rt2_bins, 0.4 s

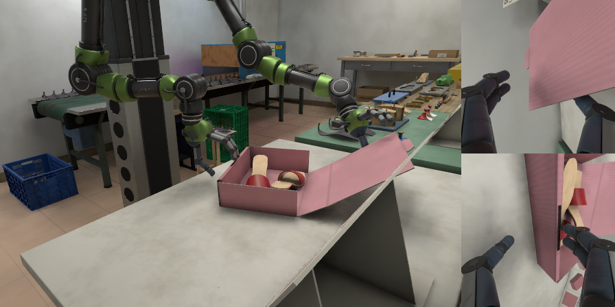R 386 -133 870, 59 18 -79, 75 24 62, 78, tips 0 -48 146, 12 47 147, -12 47 146. L 766 103 941, 75 -65 -12, -8 9 -99, 90, tips 0 54 145, 12 -53 147, -12 -53 147. Base. Camera 924 -817 1213, -56 76 -34, 81 58 -4

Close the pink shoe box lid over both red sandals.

0 129 130 122 128 128 128 96 128 128 128 128 128 128 128 128 128 128 128 128 128 128 128 72 128 128 128 128 128 128 128 128 128 128 128 128
